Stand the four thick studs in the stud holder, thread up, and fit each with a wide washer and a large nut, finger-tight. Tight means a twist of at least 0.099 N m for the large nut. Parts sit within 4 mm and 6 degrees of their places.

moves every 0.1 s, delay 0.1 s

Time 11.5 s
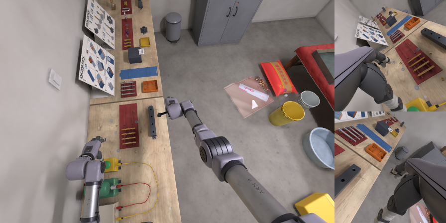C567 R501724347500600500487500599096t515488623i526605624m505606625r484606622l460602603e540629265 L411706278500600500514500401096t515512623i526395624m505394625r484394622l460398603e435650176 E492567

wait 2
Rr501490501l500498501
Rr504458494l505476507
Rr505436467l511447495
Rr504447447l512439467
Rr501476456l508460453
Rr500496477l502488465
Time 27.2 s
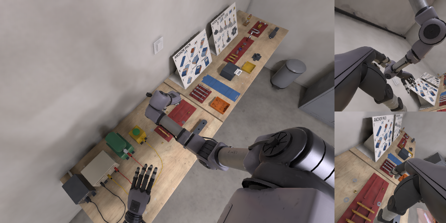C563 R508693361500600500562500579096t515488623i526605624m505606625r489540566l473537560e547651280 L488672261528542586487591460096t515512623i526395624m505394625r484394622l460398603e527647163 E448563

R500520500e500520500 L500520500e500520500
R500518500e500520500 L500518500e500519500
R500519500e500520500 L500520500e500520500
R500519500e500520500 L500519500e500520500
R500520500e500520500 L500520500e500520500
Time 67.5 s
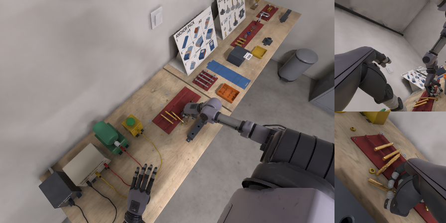C564 R532714348500600500408499540000t516536608i522555609m505544568r489540560l473537555e604632284 L483666258529542586487591460096t515512623i526395624m505394625r484394622l460398603e522643159 E448563

R502504499
R503505499
Rm500501498r500501499l500501499
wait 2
R503502498
R503499498
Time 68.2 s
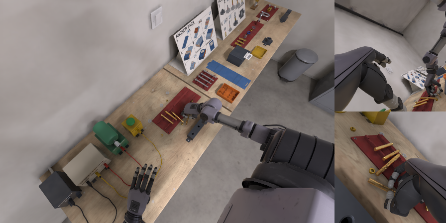C562 R530716355499600500408499540000t516536608i522555609m505545564r488542558l473539553e602634291 L480668265529542586487591460096t515512623i526395624m505394625r484394622l460398603e520645167 E448563

R502496499
R500493500
R500491501
R500492500
hold
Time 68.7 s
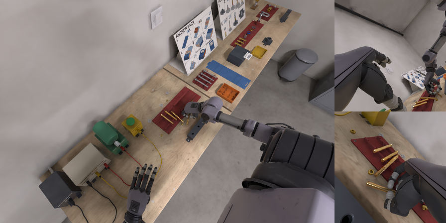C562 R531713355500600500408500540000t516536608i522555609m505545564r488542558l472539553e604632292 L481668265529542586487591460096t515512623i526395624m505394625r484394622l460398603e520645167 E448563

hold
hold
R500499500
hold
hold
R500497500503500498500
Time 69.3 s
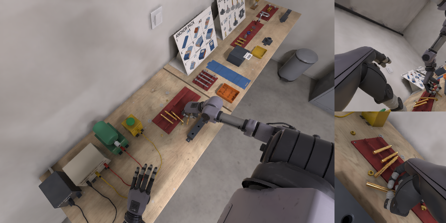C562 R531712355500600500408500540000t516536608i522555609m505545564r488542558l472539553e604632292 L481668265529542586487591460096t515512623i526395624m505394625r484394622l460398603e520645167 E448563

R500494499507500497500
R499492498509500497500
R499492498508500497500
R499491499508500496500
R499492499508500496500
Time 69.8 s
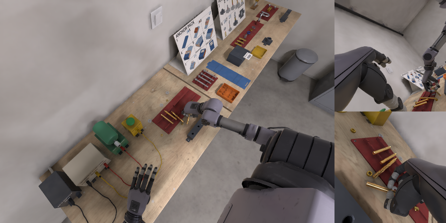C562 R531709355505599511408500540000t516536608i522555609m505545564r488542558l472539553e605632288 L481668265529542586487591460096t515512623i526395624m505394625r484394622l460398603e520645167 E448563

hold
R500499499502500499500
R500500501501500500500
hold
hold
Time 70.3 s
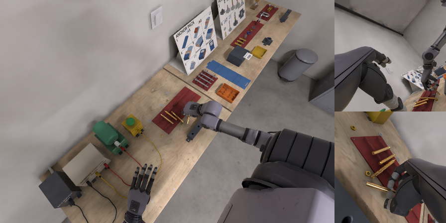C564 R533705347509598519408500540000t516536608i522555609m505545564r488542558l472539553e607632277 L483666258529542586487591460096t515512623i526395624m505394625r484394622l460398603e522643159 E448563

R500496501501506499500
R501493502503511497500
R501492501504513496500
R501492501504513496500
R502493502504513496500
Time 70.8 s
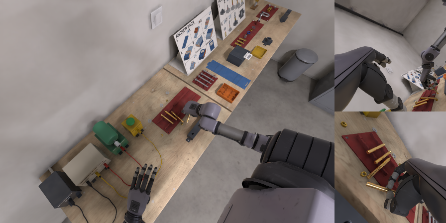C564 R534702348514597521414502552000t516536608i522555609m505545564r488542558l472539553e606634274 L483666258529542586487591460096t515512623i526395624m505394625r484394622l460398603e522643159 E448563

R502493502504513496500
R501493502504513496500
R501492502504513496500
R502492502504513495500
R502493502503513495500
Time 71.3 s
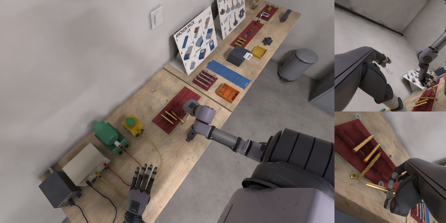C562 R533700356527594523430503572000t516536608i522555609m505545564r488542558l472539553e597641275 L481668265528542586487591460096t515512623i526395624m505394625r484394622l460398603e520645167 E448563

R501493503503513496500
R502492503504514496500
R502492503504513496500
R501493502504513496500
R501493503504513496500
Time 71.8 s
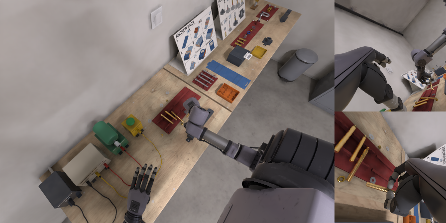C564 R537694350539590520450502587000t516536608i522555609m505545564r488542558l472539553e590644265 L483666258529543586487591460096t515512623i526395624m505394625r484394622l460398603e522643159 E448563

R502493503504511496500
R505495501505503495500
R508497499507494495500
R511499498508490495500
R512499499508489496500
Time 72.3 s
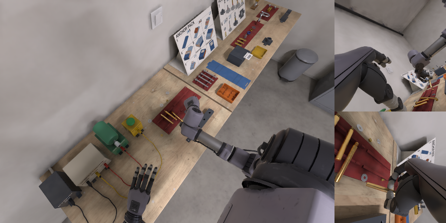C562 R537693359548584524460497591000t516536608i522555609m505545564r488542558l472539553e583648270 L481668265529542586487591460096t515512623i526395624m505394625r484394622l460398603e520645167 E448563

R511499500508489496500
R511499500508489496500
R511500499508489496500
R511500499508488496500t500505498
R510500499508489496500
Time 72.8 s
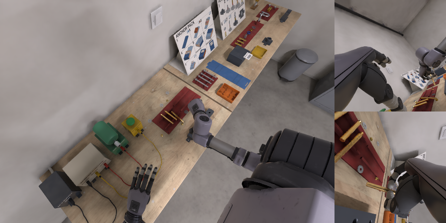C562 R543692359547575546441488580000t516536608i522555609m505545564r488542558l472539553e595643266 L481668265529542586487591460096t515512623i526395624m505394625r484394622l460398603e520645167 E448563

R511499500508489496500
R511499500508489496500
R511499500508489496500
R511500500508489496500
R511499500508489496500
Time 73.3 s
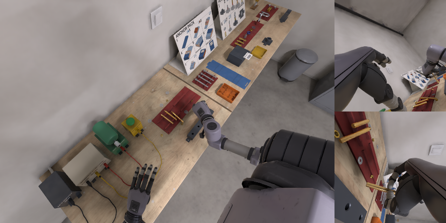C564 R551689352541563566425482563000t515536608i522555609m505545564r488542558l472539553e610633260 L483666258529542586487591460096t515512623i526395624m505394625r484394622l460398603e522643159 E448563

R512499500508489496500
R512499500508489496500
R512499501507489496500
R512500501507489496500
R511500501508489496500
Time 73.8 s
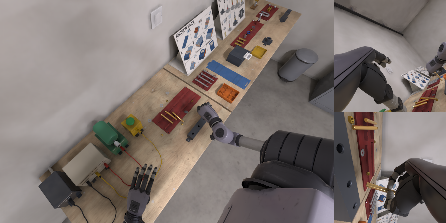C564 R556688352530548582412481543000t515536608i522555609m505545564r488542558l472539553e620623267 L483666258529542586487591460096t515512623i526395624m505394625r484394622l460398603e522643159 E448563

R511500501508489495500
R511500501508489495500
R512499500508489496500
R512499500507489496500
R511499501507490496500
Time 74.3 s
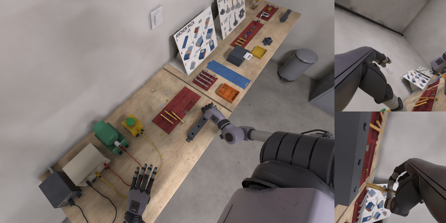C562 R560689361515533593404484521000t515536608i522555609m505545564r488542558l472539553e623617282 L481668265529542586487591460096t515512623i526395624m505394625r484394622l460398603e520645167 E448563

R507502502505494498500
R502505501
hold
hold
hold
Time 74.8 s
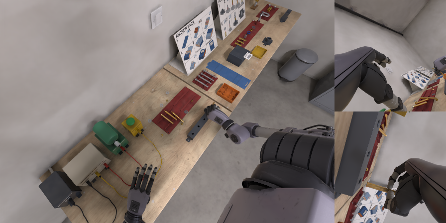C562 R562690361506526596402486510000t515536608i522555609m505545564r488542558l472539553e623615285 L480668265529543586487591460096t515512623i526395624m505394625r484394622l460398603e520645167 E448563

R500502499
R500504498
R501505497501500501500
R501505497
R500505498501500501500
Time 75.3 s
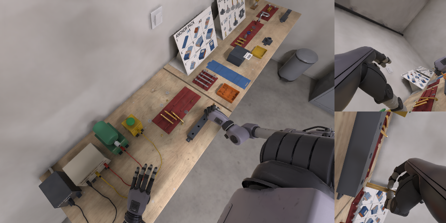C562 R563691360506525597402485510000t515536608i522555609m505545564r488542558l472539553e622617283 L481668265529542586487591460096t515512623i526395624m505394625r484394622l460398603e520645167 E448563

R499505499
hold
hold
hold
hold
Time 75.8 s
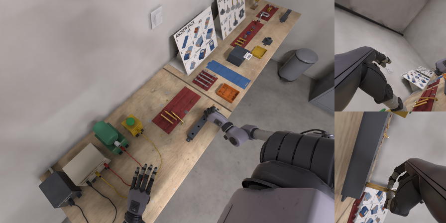C562 R563693360506524597402484510000t515536608i522555609m505545564r488542558l472539553e621619282 L481668265529542586487591460096t515512623i526395624m505394625r484394622l460398603e520645167 E448563

R500502500
R500503500
R500503501
R500504501
R499505500
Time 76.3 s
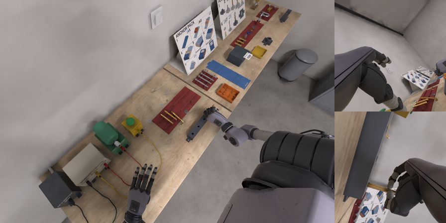C562 R563695360506524597402484510000t515536608i522555609m505545564r488542558l472539553e621620282 L481668265529542586487591460096t515512623i526395624m505394625r484394622l460398603e520645167 E448563

R499507499
R500507500
R500507501
R500507501
R500507500
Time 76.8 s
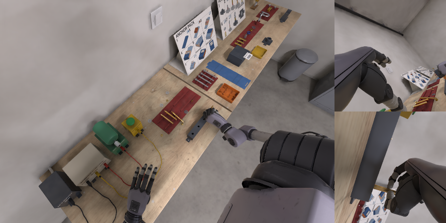C562 R562698360506524597402484510000t515536608i522555609m505545564r488542558l472539553e618622281 L481668265529542586487591460096t515512623i526395624m505394625r484394622l460398603e520645167 E448563

hold
R500501500
hold
hold
R500502500
R501505500
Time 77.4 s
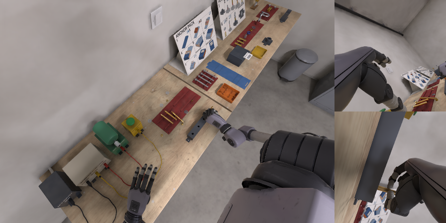C564 R565698352506524597402484510000t515536608i522555609m505545564r488542558l472539553e620622273 L483666258529542586487591460096t515512623i526395624m505394625r484394622l460398603e522643159 E448563

hold
hold
hold
R500500500t501502499i500498499
Rt499500500i500499500
Rt500499500i500501500
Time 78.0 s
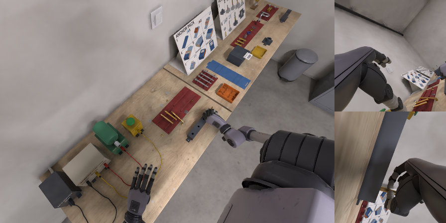C564 R565699352506524597402484510000t515536608i522555609m505545564r488542558l472539553e619623273 L483666258529542586487591460096t515512623i526395624m505394625r484394622l460398603e522643159 E448563

hold
Rt500498500i500502500
Rt500496500i500505500m500499503r500499503l500499502
Rt500493500i501508500m500499506r500499505l500499504
Rt501493500i501509500m500499507r500499506l500499505
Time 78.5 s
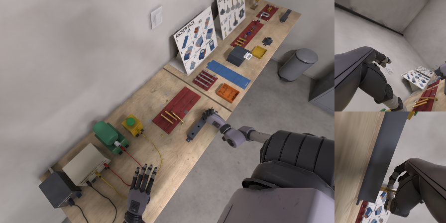C562 R563701360506524597402484510002t515534608i522557609m505544565r488541558l473539553e616625281 L481668265529542586487591460096t515512623i526395624m505394625r484394622l460398603e520645167 E448563

Rm500500506r500499505l500499504
Rm500500504l500500503
Rr500500502l500500502
hold
Rm500500501
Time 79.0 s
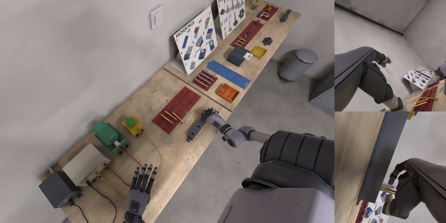C562 R563701360506524597402484510013t516527608i523566609m505543574r489540566l473538559e616625281 L481668265529542586487591460096t515512623i526395624m505394625r484394622l460398603e520645167 E448563

hold
R500499496
R499498490501500500500
R499495486
R499492486
R500490487
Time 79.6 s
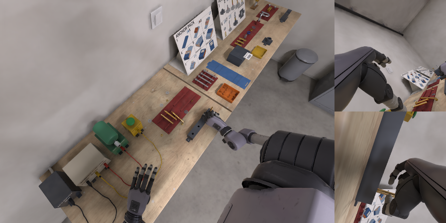C562 R562699355506524597402484510013t516527608i523566609m505543574r489540566l473538559e618624278 L481668265529543586487591460096t515512623i526395624m505394625r484394622l460398603e520645167 E448563

R499490487
R499492490
R499496495
hold
hold
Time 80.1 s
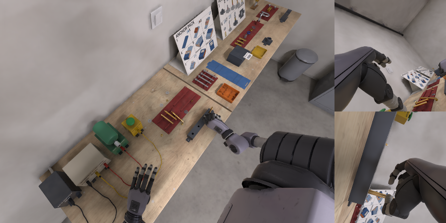C562 R562696351506524597402484510013t516527608i523566609m505543574r489540566l473538559e621621275 L481668265529542586487591460096t515512623i526395624m505394625r484394622l460398603e520645167 E448563

hold
R496497500496507502500t500503500i500497500
R492494500492514504500t500502500i500499500
R491494499491516504500t500504499i500496499m500500497r500500498l500500498
R491493500491516504500t500501500i500498500m500501500r500500501l500499500
R491493501492516504500t500499500i500499500m500500501r500500501
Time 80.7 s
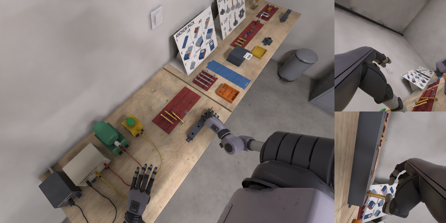C562 R560694350521533592406482528009t516529608i522564609m505543574r489540565l473538559e620623271 L481668265528542586487591460096t515512623i526395624m505394625r484394622l460398603e520645167 E448563

R491492501492516505500t500502499i500497499m500500499r500500499l500500499
R491493500492516505500t500501500i500499500m500500501r500500501l500500501
R491493501492516504500i500499500m500500499r500500499l500501500
R491493502491516504500t500503499i500497499m500500498r500500498l500501499
R491493502491516504500t500500501i500500501m500500501r500500501l500500501
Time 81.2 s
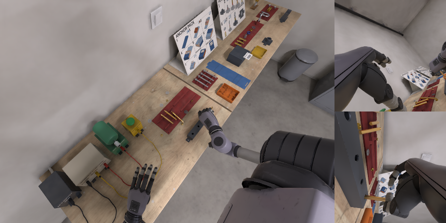C564 R558689343543550575421481558006t516531608i522561609m505544574r489540566l473537559e616628254 L483666258529542586487591460096t515512623i526395624m505394625r484394622l460398603e522643159 E448563

R492493501492517504500i500501501r500500501l500500501
R492493501492517504500m500500502
R492493502492516504500
R492492504491516504500
R493493503491516504500
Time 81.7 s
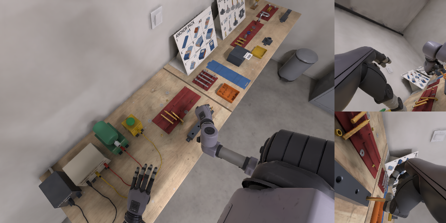C562 R552688350557565550444487582006t516531609i522561610m505544574r489540566l473538560e600640258 L481668265528543586487591460096t515512623i526395624m505394625r484394622l460398603e520645167 E448563

R492493503491517504500
R492493502491517504500
R493494503491515504500
R492497503493503504500
R490500504494490504500
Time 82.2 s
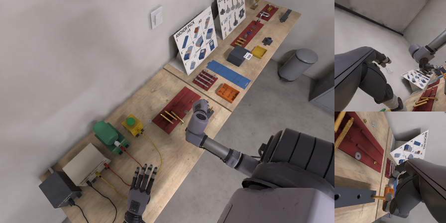C562 R548685351561577519471499596007t516531609i522561610m505544574r489540566l473538560e587647265 L480668265528542586487591460096t515512623i526395624m505394625r484394622l460398603e520645167 E448563

R490502503494485505500
R490502504494484506500
R490502503494484506500
R490501503495484505500
R489502503494484505500
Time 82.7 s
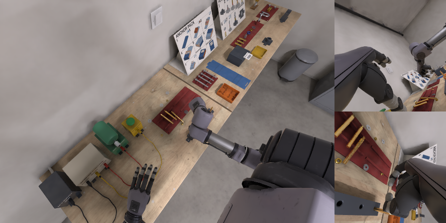C564 R544684345548584524447506585007t516531609i522561610m505544574r489540566l473538560e597641262 L483666258529542586487591460096t515512623i526395624m505394625r484394622l460398603e522643159 E448563

R488502504494484506500
R489502504494484506500
R489502504494484506500
R489501504494484506500
R489501504494484506500
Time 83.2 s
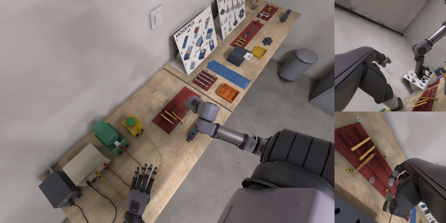C564 R537685347532591527424508564007t516531609i522561610m505544574r489540566l473538560e607634273 L483666258529542586487591460096t515512623i526395624m505394625r484394622l460398603e522643159 E448563

R490502504493484506500
R490502505493484506500
R489502505494484506500
R489502505494484506500
R489502505494484506500
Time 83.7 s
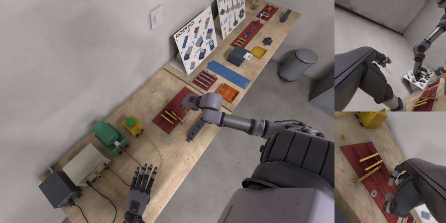C564 R531686349515596523407505537007t516531609i522561610m505544574r489540566l473538560e613623286 L483666258529542586487591460096t515512623i526395624m505394625r484394622l460398603e522643159 E448563

R489502505494484506500
R491504504495484506500
R492506502496483506500
R493506501496483505500
R493506501496482505500
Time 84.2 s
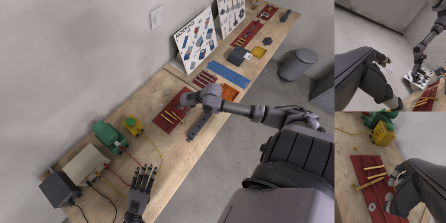C564 R525689351498599516400497507007t516531609i522561610m505544574r489540566l473538560e612617297 L483666258529542586487591460096t515512623i526395624m505394625r484394622l460398603e522643159 E448563

R493506502496482505500
R493507502496482505500
R492507501496482505500
R492506500497483506500
R492506501497483506500
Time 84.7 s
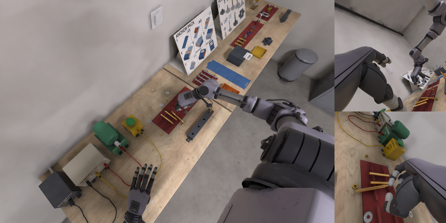C564 R520692352485599506404487474007t516531609i522561610m505544574r489540566l473538560e604620304 L483666258528543586487591460096t515512623i526395624m505394625r484394622l460398603e522643159 E448563

R492506502497482505500
R491506502497482504500
R492506501496482504500
R492507501496483505500
R492507502497483505500
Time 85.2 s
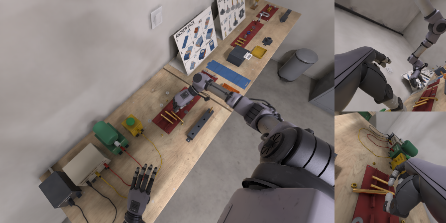C564 R516696352475597494420476445007t516531609i522561610m505544574r489540566l473538560e586627308 L483666258528543586487591460096t515512623i526395624m505394625r484394622l460398603e522643159 E448563

R492507503497483504500
R492508503497484504500
R492512500498490502500
R494515497
R498511497
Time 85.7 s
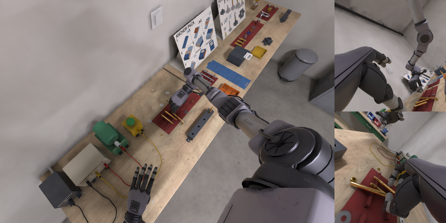C564 R511700352469593480441465427007t516531609i522561610m505544574r489540566l473538560e562628315 L483666258528542586487591460096t515512623i526395624m505394625r484394622l460398603e522643159 E448563

hold
hold
hold
R500503500
R499506498
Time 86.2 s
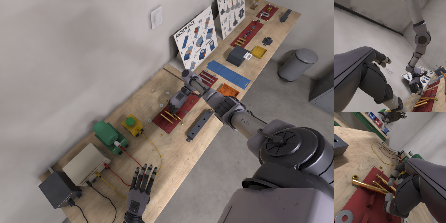C564 R510703351470593480441466427007t516531609i522561610m505544574r489540566l473538560e559628315 L483666258529542586487591460096t515512623i526395624m505394625r484394622l460398603e522643159 E448563

R497507497
R497508497500499500500
R498507497
R498506498
R499504499
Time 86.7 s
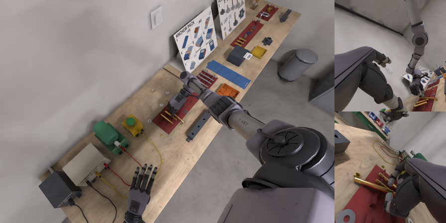C562 R507708358470593480441466426007t516531609i522561610m505544574r489540566l473538560e553630322 L480668265528542586487591460096t515512623i526395624m505394625r484394622l460398603e520645167 E448563

hold
hold
hold
Rt500503500i500498500
Rt500506500i500495500
hold
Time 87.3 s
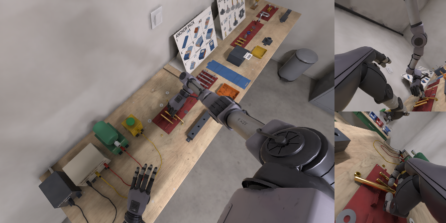C562 R506709357471594480441466426005t516532609i522561610m505544574r489540566l473538560e552630323 L481668265529542586487591460096t515512623i526395624m505394625r484394622l460398603e520645167 E448563

Ri500495500
Rt500503500i500495500
Ri500499500
Rt500500498i500498498m500500499l500500499
Rt501502497i500496497m500500497r500500497l500500497
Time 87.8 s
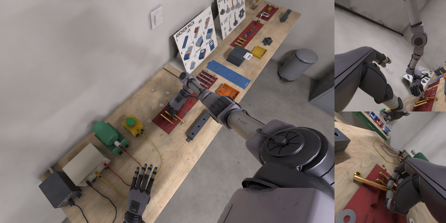C562 R506709357471594480441466426000t516537609i522556610m505544574r489540566l473538560e552630323 L481668265529542586487591460096t515512623i526395624m505394625r484394622l460398603e520645167 E448563

hold
Rt500504498m500500497r500500497
Rm500500497r500500497l500500498
Ri500496498m500500497l500500498
Rm500500497r500500497l500500498
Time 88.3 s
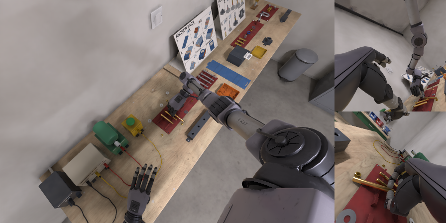C562 R506709357471594480441466426000t515536608i522555609m505544570r489540562l473538556e552630323 L481668265529542586487591460096t515512623i526395624m505394625r484394622l460398603e520645167 E448563

Rt501504499m500500497r500500497l500500498
hold
Rm500500497r500501498l500501498
hold
R500500500501501500500
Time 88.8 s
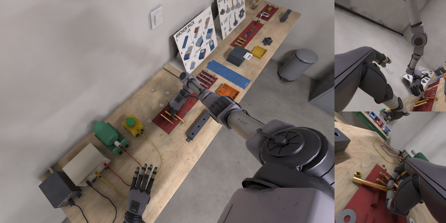C564 R509707350471594480441466426000t515536608i522555610m505544566r488541558l473538553e554628315 L483666258529542586487591460096t515512623i526395624m505394625r484394622l460398603e522643159 E448563

R503498501504504502500
R506495502507507504500
R507494501509508505500
R506493501510509505500
R505493500509509505500
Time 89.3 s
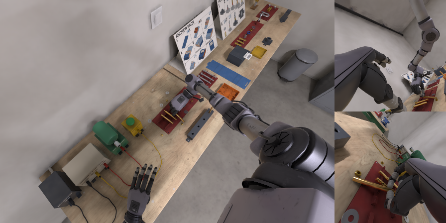C564 R510705351465593494435471429000t515536608i522555610m505544565r488541558l473539553e569632310 L483666258529542586487591460096t515512623i526395624m505394625r484394622l460398603e522643159 E448563

R505494500509509504500
R507496502507512502500
R508498503505515501500
R508498503505516500500
R508498503505516500500
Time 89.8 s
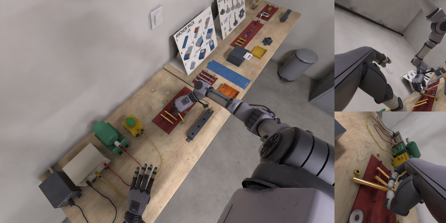C562 R512705360463592515422478442000t515536608i522555610m505544565r488541558l473539553e587632311 L481668265529542586487591460096t515512623i526395624m505394625r484394622l460398603e520645167 E448563

R508499504504516499500
R508499503504516499500
R507498502505517499500
R507498501504517498500
R507498501504516498500
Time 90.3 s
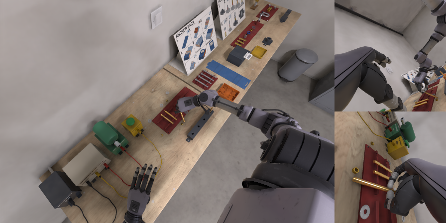C564 R519702355473591533407484468000t516536608i522555610m505544565r488541558l473539553e602626297 L483666258529542586487591460096t515512623i526395624m505394625r484394622l460398603e522643159 E448563

R508499501504516498500
R508499500504517498500
R507499500504517497500
R507499500504517497500
R507499500504517497500
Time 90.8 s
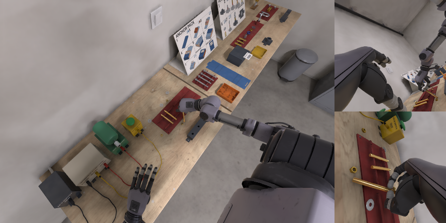C564 R523701356489589544401489497000t516537608i522555610m505544565r488541558l473539553e606630285 L483666258529542586487591460096t515512623i526395624m505394625r484394622l460398603e522643159 E448563

R508499499504517497500
R507500498504516497500
R505501499503510497500
hold
hold
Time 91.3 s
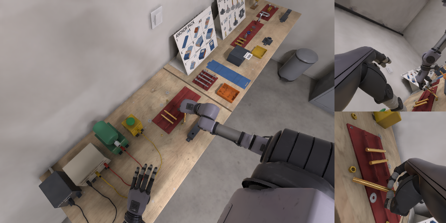C562 R525703363504587550402493521000t516537608i522555610m505544565r488541558l473539553e601638281 L481668265529543586487591460096t515512623i526395624m505394625r484394622l460398603e520645167 E448563

hold
R502499499502503499500
R503498497503507499500
R503498495504508499500
R503497496505508498500
